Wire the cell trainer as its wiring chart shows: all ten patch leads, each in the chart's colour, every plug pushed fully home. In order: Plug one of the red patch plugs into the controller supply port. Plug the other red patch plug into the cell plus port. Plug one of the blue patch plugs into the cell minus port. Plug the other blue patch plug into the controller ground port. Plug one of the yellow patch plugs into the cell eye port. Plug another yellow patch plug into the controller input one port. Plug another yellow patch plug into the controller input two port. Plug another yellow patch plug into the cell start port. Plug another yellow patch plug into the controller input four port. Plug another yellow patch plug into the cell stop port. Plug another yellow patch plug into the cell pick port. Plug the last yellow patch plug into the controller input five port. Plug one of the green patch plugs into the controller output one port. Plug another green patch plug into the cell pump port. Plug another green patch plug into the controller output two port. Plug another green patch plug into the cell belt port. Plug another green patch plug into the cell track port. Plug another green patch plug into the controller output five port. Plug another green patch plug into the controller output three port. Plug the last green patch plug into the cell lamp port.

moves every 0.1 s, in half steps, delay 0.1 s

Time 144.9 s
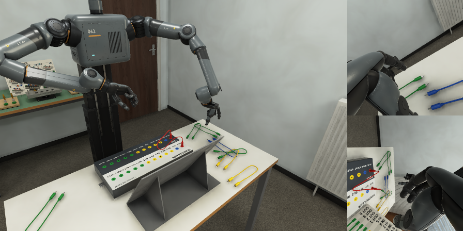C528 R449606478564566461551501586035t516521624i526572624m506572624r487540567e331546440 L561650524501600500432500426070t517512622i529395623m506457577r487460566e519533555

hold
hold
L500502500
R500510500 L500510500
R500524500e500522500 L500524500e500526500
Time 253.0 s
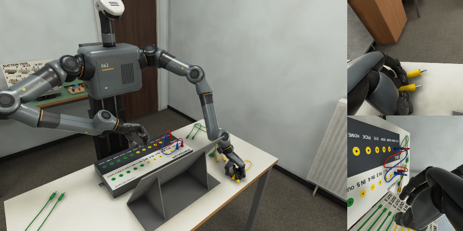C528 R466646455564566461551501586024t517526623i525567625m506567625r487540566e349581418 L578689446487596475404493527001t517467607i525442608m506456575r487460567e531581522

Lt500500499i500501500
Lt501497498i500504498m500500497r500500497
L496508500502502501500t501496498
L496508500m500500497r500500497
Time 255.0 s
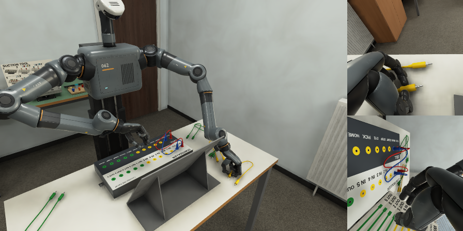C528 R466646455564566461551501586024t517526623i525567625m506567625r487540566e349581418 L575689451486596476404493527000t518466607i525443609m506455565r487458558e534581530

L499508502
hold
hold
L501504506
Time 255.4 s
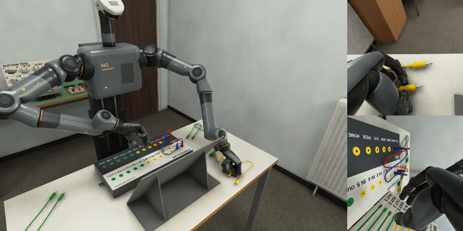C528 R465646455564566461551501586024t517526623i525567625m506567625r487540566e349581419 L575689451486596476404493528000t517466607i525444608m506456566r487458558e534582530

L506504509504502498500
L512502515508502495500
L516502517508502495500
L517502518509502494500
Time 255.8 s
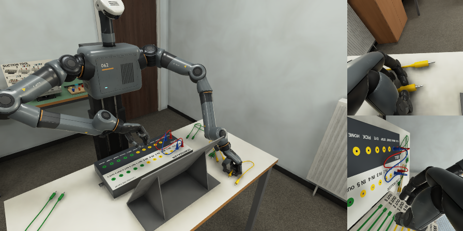C528 R466646455564566461551501586024t517526623i525567625m506567625r487540566e349581418 L576689453488597479404494528000t517466607i525444609m506456566r487458558e534581530

L518502516511502493500
L517504515511502493500
L516504517511502493500
L516504517514502492500e499502497
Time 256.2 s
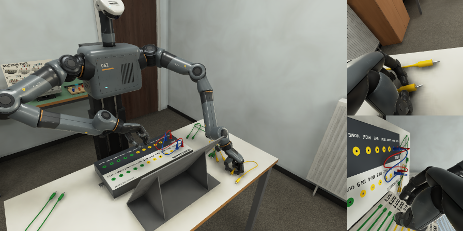C528 R466646455564566461551501586024t517526623i525567625m506567625r487540566e349581418 L580689456492599486405497530000t517466607i525444608m506456566r487458558e534580529

L512504515514504492500
L509504512511504493500
L506504509510502492500e497506501
L501504506509502494500
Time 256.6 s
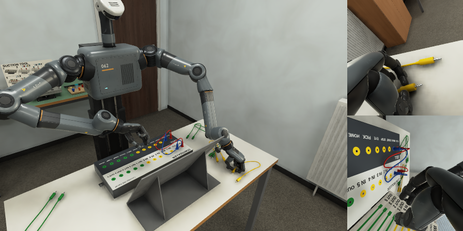C528 R465646455564566461551501586024t517526623i525567625m506567625r487540566e349581418 L582689459497600494405499532000t517466607i525444608m506456566r487458558e534580528

L500504504507502497500e498510503
hold
L501506503
hold
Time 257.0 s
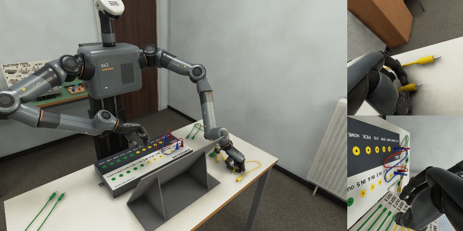C528 R466646455564566461551501586024t517526623i525567625m506567625r487540566e349581418 L582689460500600499405500533000t517466607i525444609m506456566r487458558e534581529

hold
hold
Lt500499500i500501500
Lt500501500i500499500
Lt500502500i500498500
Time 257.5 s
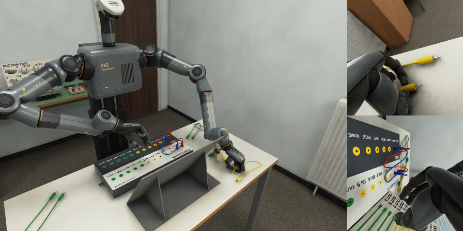C528 R466646455564566461551501586024t517526623i525567625m506567625r487540566e349581418 L582689460500600499405500533000t517466607i525444608m506456566r487458558e533581529

Lt500502500i500498500
Lt500503500i500497500
Lt500506502i501493501m500500501r500500501
Lt501507502i501492501m500500505r500501505
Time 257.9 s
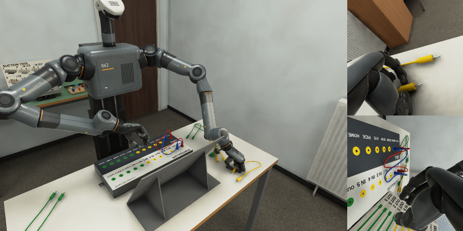C528 R466646455564566461551501586024t517526623i525567625m506567625r487540566e349581418 L582690460500600499405500533003t517469606i525441608m506456566r487458558e533581529

Lt501506501i501492501m500500506
Lt501505501m500500506r500501505
Lm500500504r500501504
L500504500t500501500i500499500m500500503
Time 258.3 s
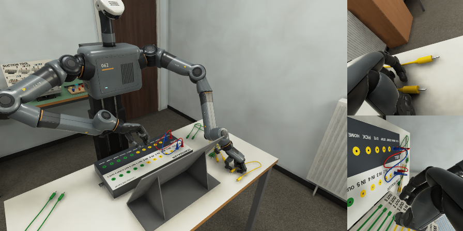C528 R466646455564566461551501586024t517526623i525567625m506567625r487540566e349581418 L583690460500600499405500533013t518474607i526433608m506456572r487459564e533581529

L500506500t500497499i500503499m500500501r500500501
Lt500496499i500504499m500500497r500500497
hold
Lm500500497r500500497
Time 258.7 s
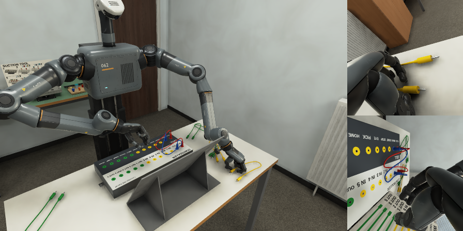C528 R466646455564566461551501586024t517526623i525567625m506567625r487540566e349581418 L583690460500600499405500533009t518472606i526436607m506456572r487460564e533581529

Lt500498500m500500497r500500497
Li500501500m500500497
Lt500498500i500502500m500500497r500500497
Lm500500497r500499498
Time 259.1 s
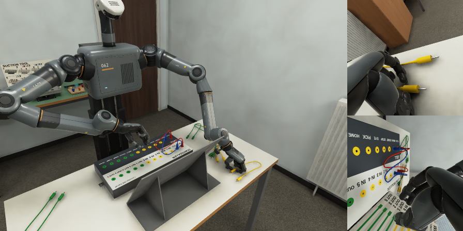C528 R466646455564566461551501586024t517526623i525567625m506567625r487540566e349581418 L583690460500600499405500533007t518470606i525437607m506456568r487460561e533582529

Lt500499501i500501501
Lt500500501i500499501m500500499r500499500
Lm500500501r500500501
L500504500500502500500t499501501i500498501m500500503r500500502
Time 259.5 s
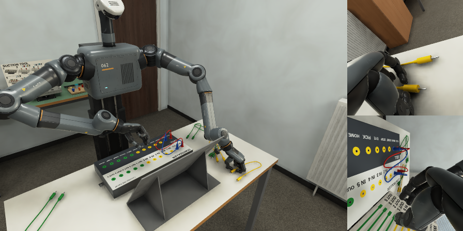C528 R466646455564566461551501586024t517526623i525567625m506567625r487540566e349581418 L582690460500600499405500533005t518469606i525439607m506456566r487459559e533581529

L498502499500508500500t499502501m500500504r500501503
L497500498500514500500m500500504r500501503
L497500498500518500500t500502501r500500503
L495500497500518500500i500499501m500500502r500500502
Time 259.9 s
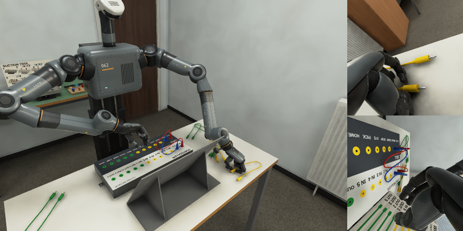C528 R466646455564566461551501586024t517526623i525567625m506567625r487540566e349581418 L582690459500600499408501539007t517470607i525437608m506456571r487460562e534581530

L495500497500518500500m500500502r500500502
L496500495500518500500
L498500496500518500500
L498502496500516500500
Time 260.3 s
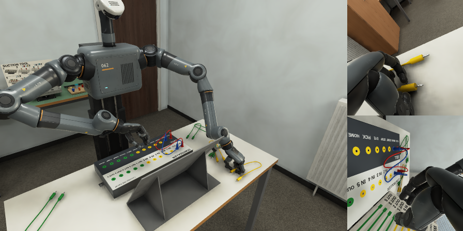C528 R466646455564566461551501586024t517526623i525567625m506567625r487540566e349581418 L581690459500600499414501552007t517471607i525437609m506456573r487460565e534581532

L498504496500516500500i500499500
L497506498500512500500m500500501r500500501
L498506499500506500500
hold
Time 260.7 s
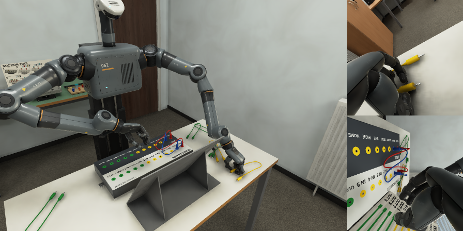C528 R466646455564566461551501586024t517526623i525567625m506567625r487540566e349581418 L581690459500600499420501560008t517470607i526436608m506456573r487460565e534582533

hold
Lt500498500i500503500
Lt500496499i499504499m500500497r500500497
hold
Lt500498500m500500497r500500497
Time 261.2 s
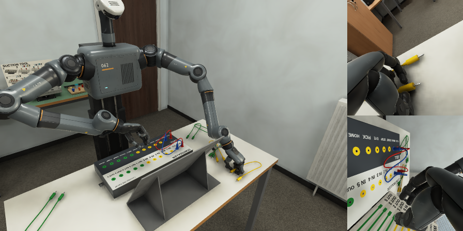C528 R466646455564566461551501586024t517526623i525567625m506567625r487540566e349581418 L581690459500600499420501560005t517469606i525439608m506456573r487460565e534582533

Li500501500m500500497r500500497
Lm500500497
Lt500499500i500501500m500500497r500500497
Li500502500m500500497r500499498
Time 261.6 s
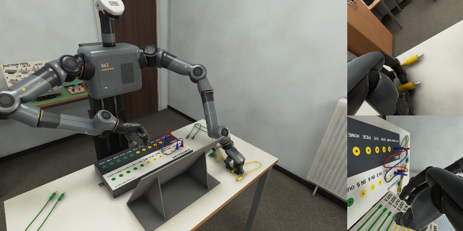C528 R466646455564566461551501586024t517526623i525567625m506567625r487540566e349581418 L581690459500600499420501560002t517467606i525441607m506456568r487459561e534582533

Lt500498500r500499498
Lm500499498r500499499
Li500502500r500499499
hold
L499500502t501498500
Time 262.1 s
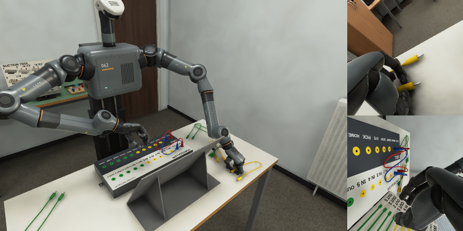C528 R466646455564566461551501586024t517526623i525567625m506567625r487540566e349581418 L581690458500600499420501560001t517466606i525442607m506455565r487458558e534582533

hold
L500500500i500502500
L500498500t500497500
L501496498
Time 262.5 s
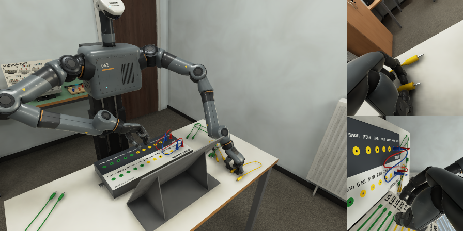C528 R466646455564566461551501586024t517526623i525567625m506567625r487540566e349581418 L581690459500600499420501560001t518466606i525442608m506455565r487458558e535582533

L503492499i500503499
L502488501
L502486501t501497499
L502484501i500503499e506480499
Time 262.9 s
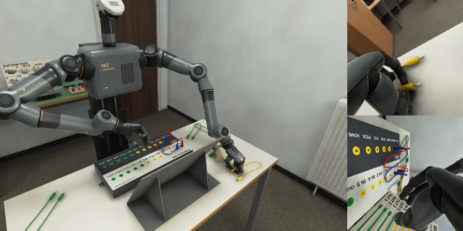C528 R466646455564566461551501586024t517526623i525567625m506567625r487540566e349581418 L581689459500600499420501560000t517465607i525442608m506455565r487458558e535580533

L503480502
L505478503
L506480506
L502490504
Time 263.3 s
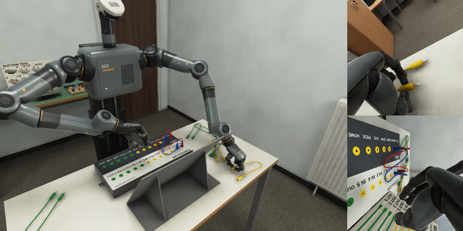C528 R466646455564566461551501586024t517526623i525567625m506567625r487540566e349581418 L582684459500600499420501560000t517465607i525442608m506455565r487458558e536576534

hold
hold
L503486499500504500500
L504472500500510500500
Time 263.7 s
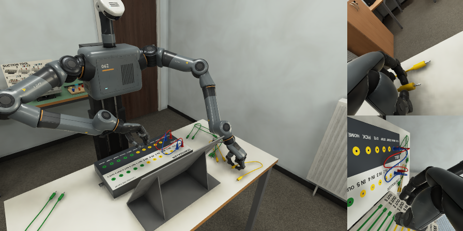C528 R466646455564566461551501586024t517526623i525567625m506567625r487540566e349581418 L582683460500600499420501560000t517465607i525442608m506455565r487458558e537575534

L508460502500512500500
L510456504500514500500
L510452504500516500500
L510452504500516500500
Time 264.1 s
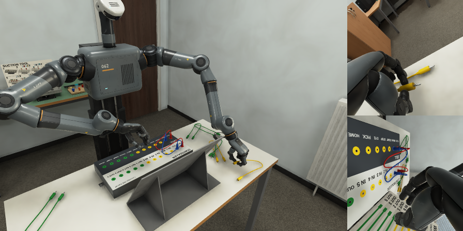C528 R466646455564566461551501586024t517526623i525567625m506567625r487540566e349581418 L584676460500600499425501567000t517465607i525442608m506455565r487458558e538569537

L508452502499518502500
L508454502501518503500
L508452502502516501500
L506452499500516500500
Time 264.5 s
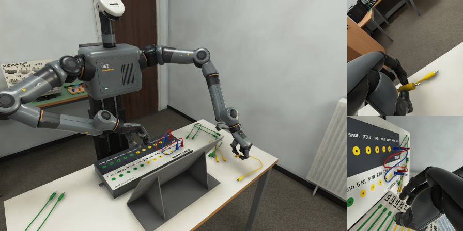C528 R466646455564566461551501586024t517526623i525567625m506567625r487540566e349581418 L586665461500600499435501576000t517465607i525442608m506455565r487458558e539560539

L506452499500518500500
L504452500500518500500
L503450499496518500500
L501450498494518499500
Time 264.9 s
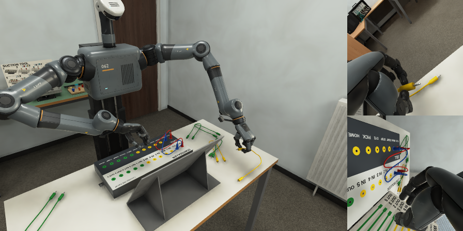C528 R466646455564566461551501586024t517526623i525567625m506567625r487540566e349581418 L587655461500600499445501584000t517465607i525442608m506455565r487458558e538551539

L500452500494518499500
L500450500494518499500
L500452500495518497500
L498452499492518498500
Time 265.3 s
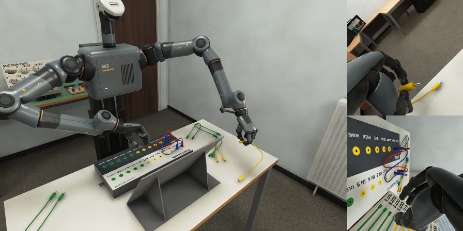C528 R466646455564566461551501586024t517526623i525567625m506567625r487540566e349581418 L587644461501600494457506590000t517465607i525442608m506455565r487458558e537546544

L500452500492518498500e501490529
L500452500492520498500
L500454500492520498500
L500454500494518499500e498498522
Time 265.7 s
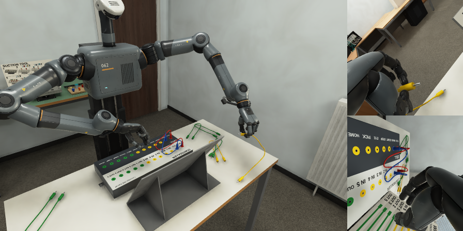C528 R466646455564566461551501586024t517526623i525567625m506567625r487540566e349581418 L587633461502599488471512595000t517465607i525442608m506455565r487458558e537543549

L500452500494518499500
L500452500492518498500e500502523
L497450501491518499500
L498452503490518501500e500506523
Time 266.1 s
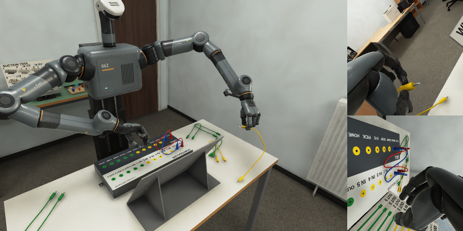C528 R466646455564566461551501586024t517526623i525567625m506567625r487540566e349581418 L587623460502598483485518597000t517465607i525442608m506455565r487458558e537542554

L498452503490518501500
L496452502490516501500
L496450500490516501500
L492454498490516501500
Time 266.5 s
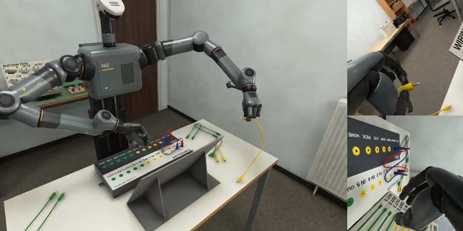C528 R466646455564566461551501586024t517526623i525567625m506567625r487540566e349581418 L587612461500597475497525597000t517465607i525442608m506455565r487458558e537542558

L492454498490516501500
L493452496490516501500
L493452496489516503500
L490454496489516503500
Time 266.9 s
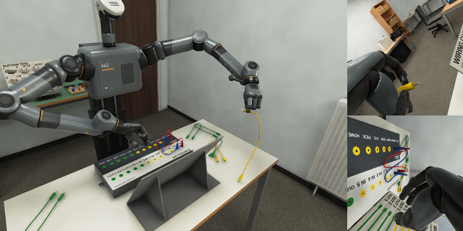C528 R466646455564566461551501586024t517526623i525567625m506567625r487540566e349581418 L585602460496595468509532594000t517465607i525442608m506455565r487458558e536542559

L489454498492516502500
L491454499493516500500
L492458498491514499500
L492466498493512500500
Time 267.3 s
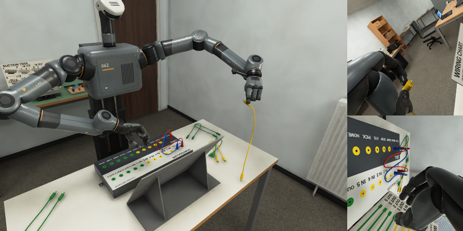C528 R466646455564566461551501586024t517526623i525567625m506567625r487540566e349581418 L583592460491592463520538590000t517465607i525442609m506455565r487458558e536541559

L493472500494510501500t501498499i500502499m500501501r500500501
L494480499496506502500m500501502r500501502
L497490501497502501500t500498499m500501503
Lr500501502
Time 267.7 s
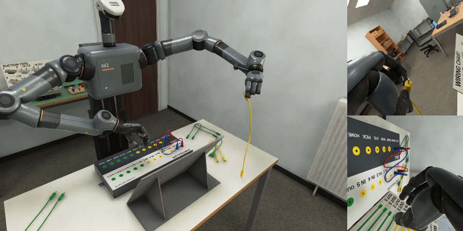C528 R466646455564566461551501586024t517526623i525567625m506567625r487540566e349581418 L582586459488591459526543587000t518465607i525443608m506456566r487458559e536541559

hold
hold
hold
hold
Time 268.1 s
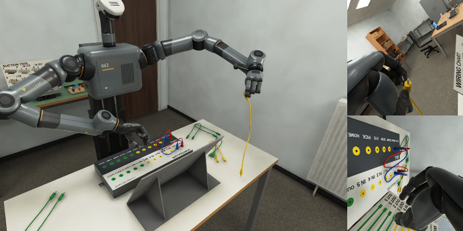C528 R466646455564566461551501586024t517526623i525567625m506567625r487540566e349581418 L582586460488590459526543586000t517465607i525443608m506456568r487459561e536541559

hold
hold
hold
hold
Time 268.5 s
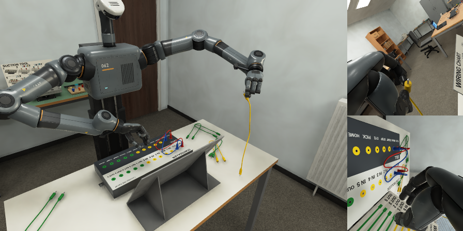C528 R466646455564566461551501586024t517526623i525567625m506567625r487540566e349581418 L582586459488590459526543586000t517465607i525443608m506456568r487459561e536541559

hold
R500496500 L500496500
R500486500e500484500 L500484500e501486498
R500472500e500470500 L500470500e501472498
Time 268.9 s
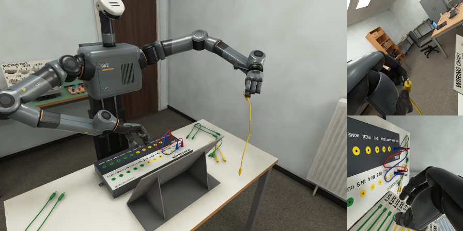C528 R466646455564566461551501586024t517526623i525567625m506567625r487540566e349581418 L582585459487590459526543586000t517465607i525443608m506456568r487459561e536541559

R500460500e500460500 L500460500e501460498
R497450501e498452499 L497450501i500501500e498456499
R498450499e499452497 L497450501t500499500e498458499
R500464500e500464500 L499464502e500468500
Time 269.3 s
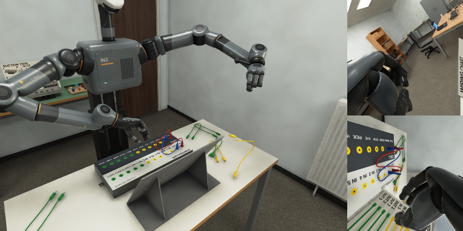C528 R466637455564566461551501586024t517526623i525567625m506567625r487540566e349572418 L582577459488590459526543586000t517464606i525444608m506456568r487459561e536533559

R500466500e500466500 L501466498t500498501i500502501m500500507r500501506e501468498
R500466500e500466500 L503466499t500497501i500504501e501466498
R500464500e500466500 L500466500t500496501e501464498
R500466500e500466500 L499466502t500496500i500503500e500466500
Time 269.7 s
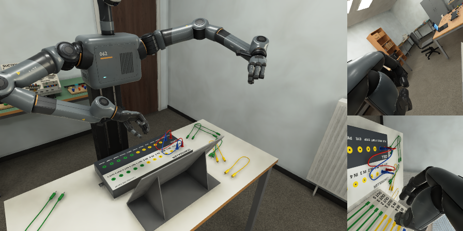C528 R466629455564566461551501586024t517526623i525567625m506567625r487540566e349564418 L582569459487590459526543586000t517462607i525446609m506457573r487460565e536525559

R499466502e500466500 L497466501t500499499i500502499e500466500
R500468500e500468500 L500466500t501497498i500504498m500500497r500500498e500468500
R500468500e499468502 L500468500i500505497r500500497e501468498
R500468500e499468502 L500468500i500504498m500500497r500500497e501466498
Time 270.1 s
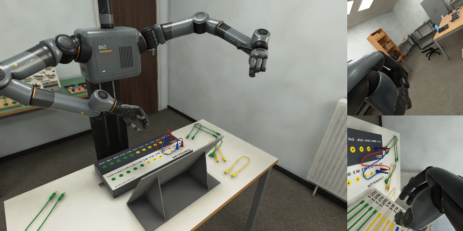C528 R466621455564566461551501586024t517526623i525567625m506567625r487540566e349557418 L582561459488590459526543586000t517460607i524448609m506456574r487460566e536518559

R500464500e500464500 L500464500m500500497r500500497e501464498
R500464500e500462500 L500462500m500500497r500500497e501464498
R500464500e500464500 L497464501m500500497r500500497e500464500
R500470500e499470502 L497470501m500500497r500500497e500466500
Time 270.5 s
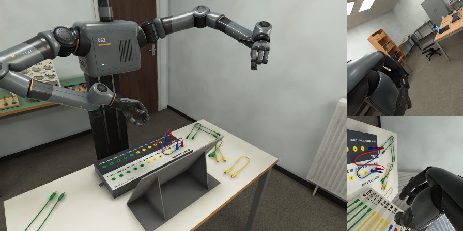C528 R466614455564566461551501586024t517526623i525567625m506567625r487540566e349549418 L582554459487590459526543586000t517460607i524449609m506456570r487460562e536510559

R500482500e500480504 L500484500m500500497r500499498e503474499
Lm500500497r500499498
R500500500 Lm500499498r500499499
L500500500r500499499
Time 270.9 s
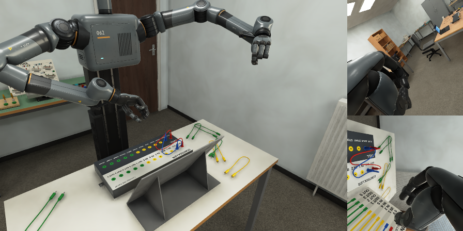C528 R466609455564566461551501586024t517526623i525567625m506567625r487540566e349544419 L582549459488590459526543586000t517460607i524449609m506456566r487459559e536504559

Lr500499499
hold
R499502502 L499500502
R499510502e501510498 L500510500e499512497
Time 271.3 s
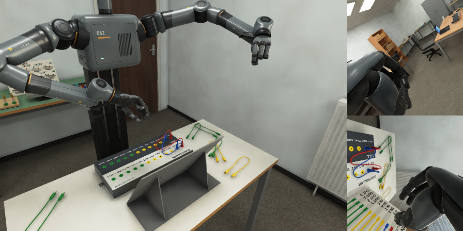C528 R466610455564566461551501586024t517526623i525567625m506567625r487540566e349545419 L582550459488590459526543586000t517460607i524449609m506455565r487458558e536504559

R500524500e501524498 L500524500e499528497
R501538498e500538500 L500538500e501540498
R501548498e499548502 L501548498e501544498
R500554500e501554503 L500556500e501548498
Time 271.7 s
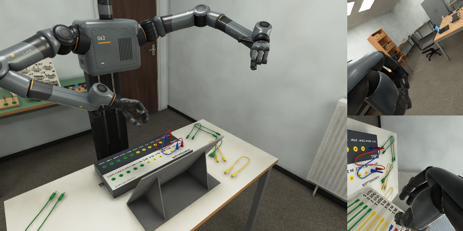C528 R466616455564566461551501586024t517526623i525567625m506567625r487540566e349550418 L582556459488590459526543586000t517460607i524449609m506455565r487458558e536510559

R499550502e499550502 L499550502e501548498
R499546502e500546500 L499546502e500548500
R500546500e500546500 L500544500e501546498
R500542500e500542500 L500542500e501544498
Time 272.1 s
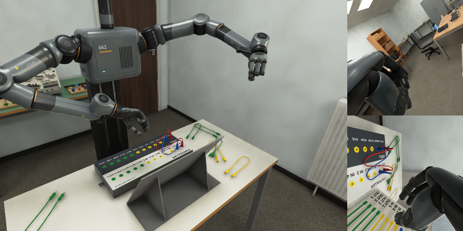C528 R466628455564566461551501586024t517526623i525567625m506567625r487540566e349561419 L582568459487590459526543586000t517460607i524449609m506455565r487458558e536520559

R500540500e500540500 L500540500e500542500
R500542500e500540500 L500542500e500542500
R500540500e500540500 L500540500e501540498
R500536500e500538500 L500536500e501540498
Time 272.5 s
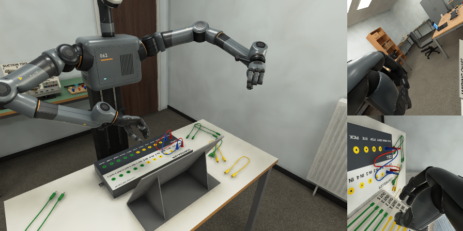C528 R466637455564566461551501586024t517526623i525567625m506567625r487540566e349570419 L582577459487590459526543586000t517460607i524449609m506455565r487458558e536530559

R500528500e499530497 L499528502e498538499
R500516500 L499516502
hold
hold
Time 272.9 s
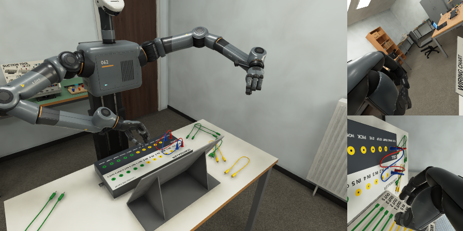C528 R466642455564566461551501586024t517526623i525567625m506567625r487540566e349577418 L582582459487590459526543586000t517460607i524449609m506455565r487458558e536537559

hold
hold
hold
L502522501504494500500i500503498m500500501r500500501
L504542505509486501500t500499499i500500499m500501504r500501504
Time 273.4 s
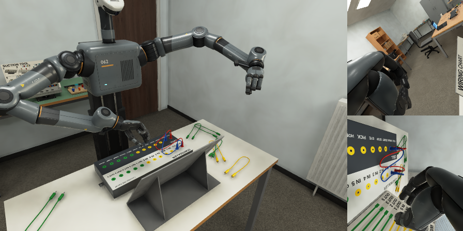C528 R466642455564566461551501586024t517526623i525567625m506567625r487540566e349577419 L582582460488590459526543586000t517460607i524449609m506455565r487458558e536536559

L505560508512478503500t500503500i500496500m500501508r500502507
L504572509515474502500m500501508r500502507
L502580508515472502500t500505501i500495501r500501505
L503582507515470502500t500503500
